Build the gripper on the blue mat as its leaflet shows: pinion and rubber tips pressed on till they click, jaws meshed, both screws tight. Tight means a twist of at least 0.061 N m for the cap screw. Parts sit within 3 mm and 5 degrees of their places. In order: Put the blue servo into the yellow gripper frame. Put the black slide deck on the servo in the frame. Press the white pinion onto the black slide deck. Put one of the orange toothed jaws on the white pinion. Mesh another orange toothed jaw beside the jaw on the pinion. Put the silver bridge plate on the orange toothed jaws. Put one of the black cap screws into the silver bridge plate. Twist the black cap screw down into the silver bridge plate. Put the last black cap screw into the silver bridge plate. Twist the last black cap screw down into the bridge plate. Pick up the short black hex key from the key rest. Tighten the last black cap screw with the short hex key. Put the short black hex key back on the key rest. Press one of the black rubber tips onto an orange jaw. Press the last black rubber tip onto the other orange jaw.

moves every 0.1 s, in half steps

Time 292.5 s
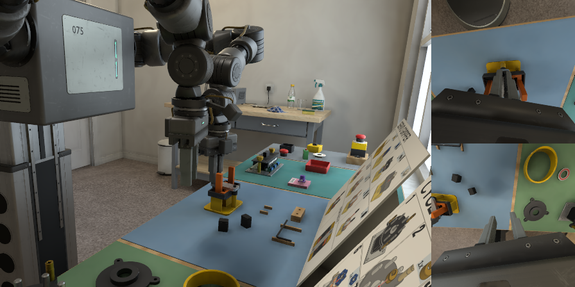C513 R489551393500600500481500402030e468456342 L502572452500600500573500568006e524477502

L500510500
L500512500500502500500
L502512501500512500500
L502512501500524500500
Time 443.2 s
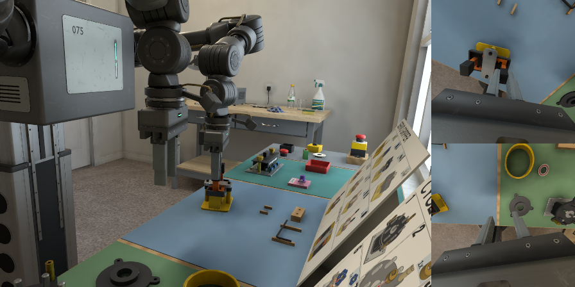C513 R480546381500600500480500402040e456445333 L503566443501600500483500402015e522470494

L500508500
L500508500
L500510500
L500512500
hold
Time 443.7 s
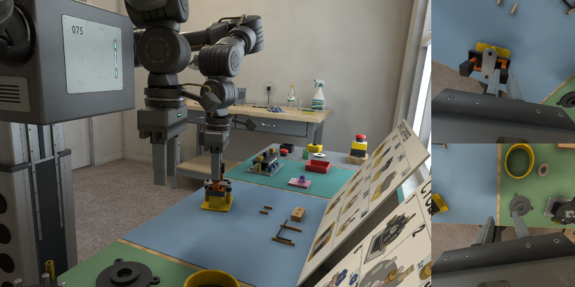C513 R479546381500600500481500402040e456445333 L503567443501600500482500402015e522471494

L500514500
hold
L500516500
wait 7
L499512502
L499510502
L499506502
L499504502
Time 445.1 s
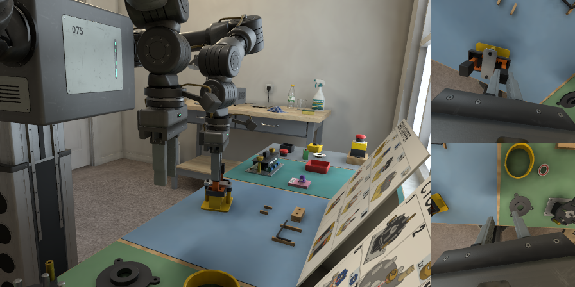C513 R480546380500600500480500402040e456445333 L503567443500600500482500402015e522471494

L499502502
L499500502
L499498502499500502500
hold
L499498502497500503500
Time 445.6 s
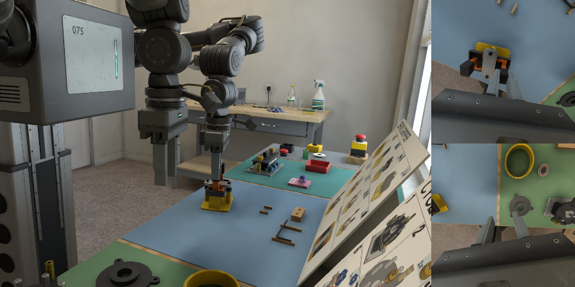C513 R480546380500600500480500402040e456445333 L503566443500600499482499402015e522471495

L499498502497500503500
L499496502
L501496503498500504500
L501496503498500504500
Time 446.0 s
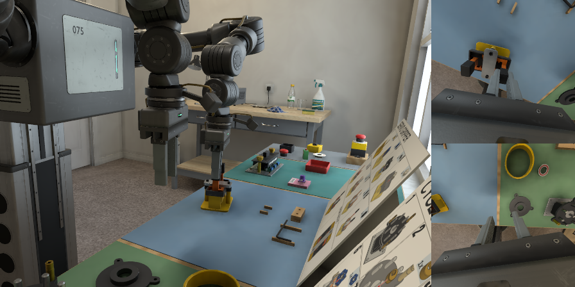C513 R480546380500600500480500402040e456445333 L503566443498600498482497402015e523471497

L501496503497500503500
L499496502497500503500
L499496502
hold
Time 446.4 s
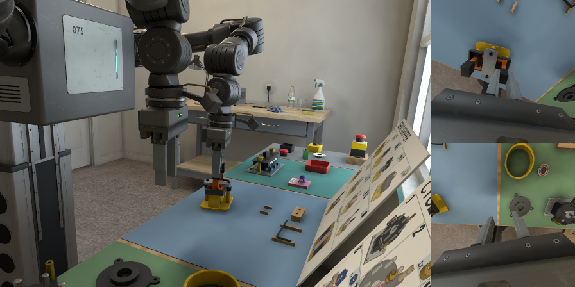C513 R480546381500600500481500402040e456445333 L503565444496600496482495402015e523471499

hold
L500498500
hold
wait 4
L501500498501500498500
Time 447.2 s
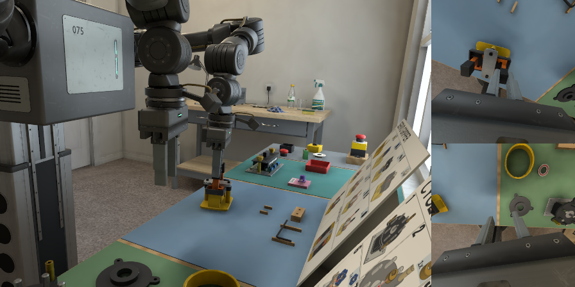C513 R480546380500600500481500402040e456445334 L503565444496600496483495402015e523471500

L501502498503500497500
hold
L498502499503500497500
hold
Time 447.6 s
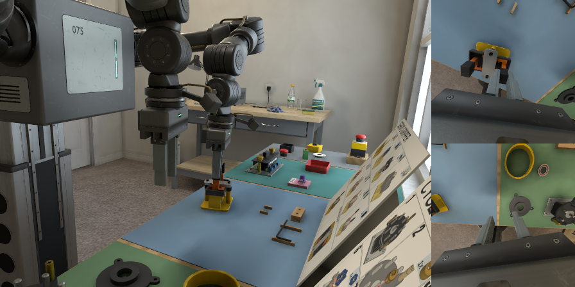C513 R480546380500600500480500402040e456445334 L503566443497600497483497402015e523471498

L498502499503500497500
L498502499503500497500
L498504499503500497500
L498502499503500497500
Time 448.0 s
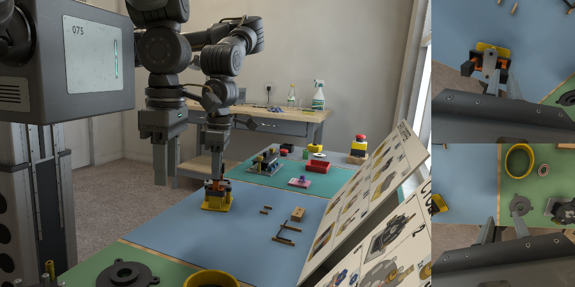C513 R480546380500600500480500402040e456445334 L503566443499600499482499402015e522471495

L498504499
hold
L500504500
hold
hold
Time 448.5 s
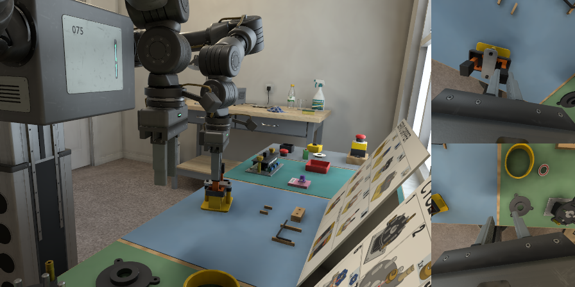C513 R480546381500600500481500402040e456445334 L503566443500600500483500402015e522471494

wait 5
L500502500
L500502500500500500520
hold
hold
L499500502
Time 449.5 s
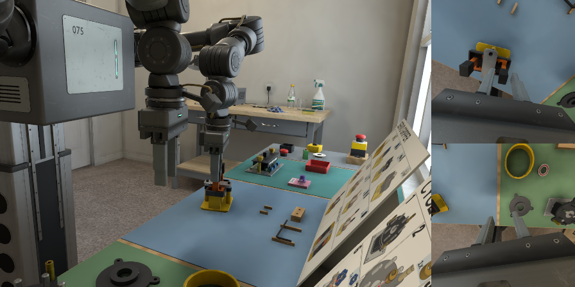C513 R480546380500600500481500402040e456445334 L503567443500600500483500402035e522471494

hold
hold
hold
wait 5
L501488498
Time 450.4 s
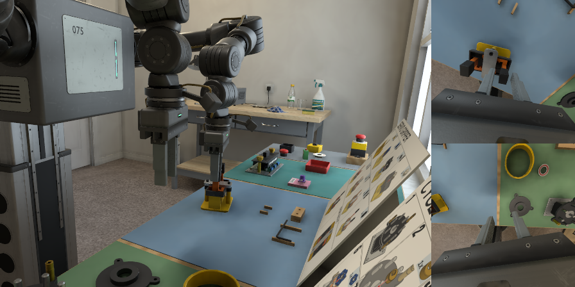C513 R480546380500600500480500402040e456445334 L503567443500600500483500402035e522471494

L501474498
L501452498
L500440500500500500525
L501436507
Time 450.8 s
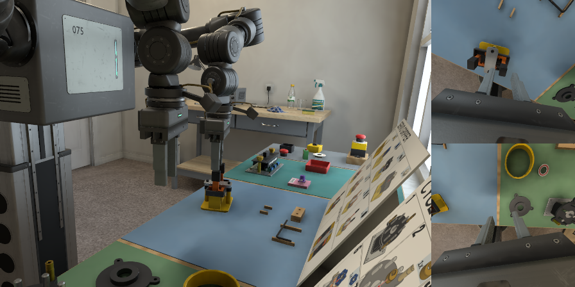C513 R480546380500600500481500402040e456445333 L503557443500600500483500402037e521465495

L503442519
L507456540e499460545
L514472556e501468559
L515482567e497460564
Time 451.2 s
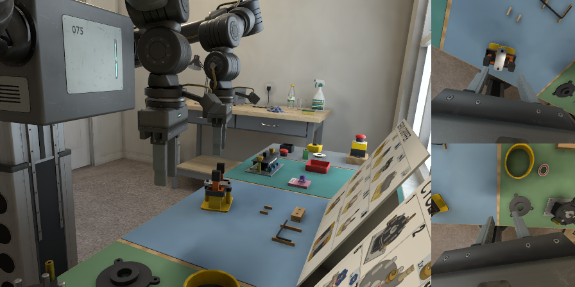C513 R480546380500600500480500402040e456445333 L505550451500600500483500402060e521458503

L513484568e494462565
L513482566e494472565
L516482565e496482572
L520482565
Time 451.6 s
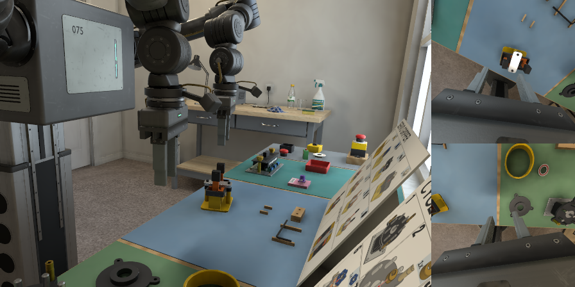C513 R480546380500600500480500402040e456445333 L508546463500600500483500402060e520452516

L520484565
L520482565
L518480562
L513484547
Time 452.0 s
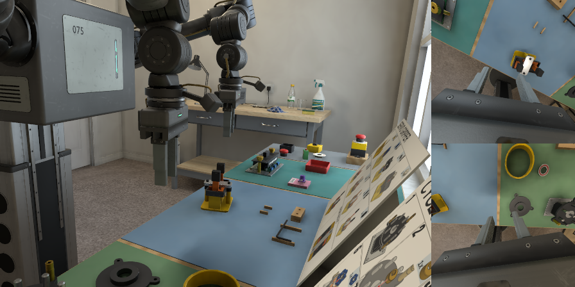C513 R480546381500600500481500402040e456445333 L511543476500600500483500402060e518450530

L510490532
L508494518
L504496510
L502498505
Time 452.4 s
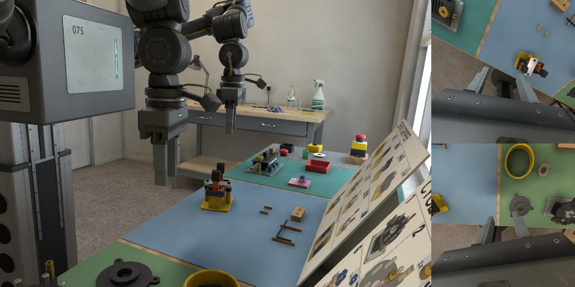C513 R480546380500600500480500402040e456445333 L513542479500600500483500402060e517450536

L500498504
hold
hold
hold
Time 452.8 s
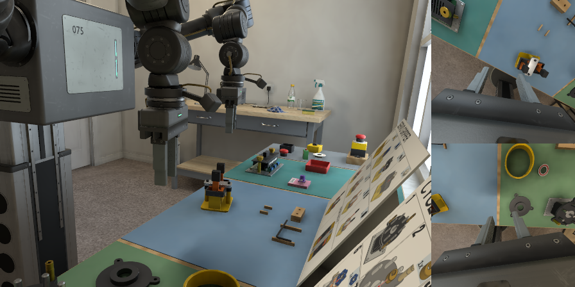C513 R480546381500600500481500402040e456445333 L513541480500600500483500402060e517450536

hold
hold
hold
hold
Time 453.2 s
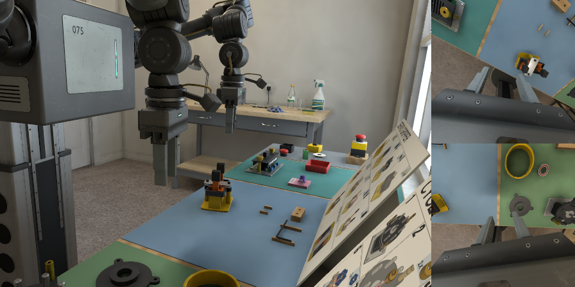C513 R480546381500600500481500402040e456445334 L513541480500600500483500402060e517450536

hold
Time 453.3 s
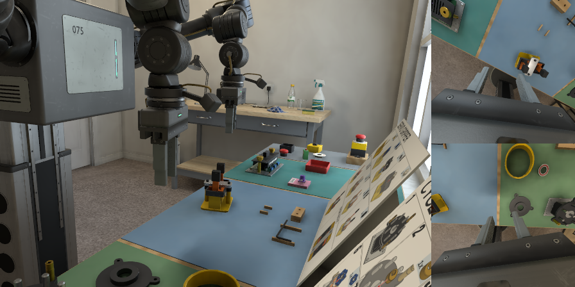C513 R480546381500600500481500402040e456445334 L513541480500600500483500402060e517450536

hold
hold
hold
hold
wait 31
done
